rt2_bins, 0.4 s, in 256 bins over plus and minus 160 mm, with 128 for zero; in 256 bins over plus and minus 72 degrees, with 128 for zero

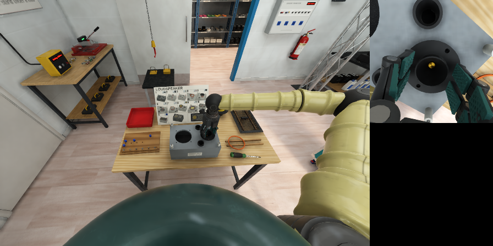R 590 -194 164, 0 -1 -100, 31 -95 1, 62. Base. Head -5 48. Camera 129 -8 775, 67 -6 -74, -9 -100 0

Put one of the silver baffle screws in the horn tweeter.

0 127 158 145 130 125 159 114 128 128 128 128 128
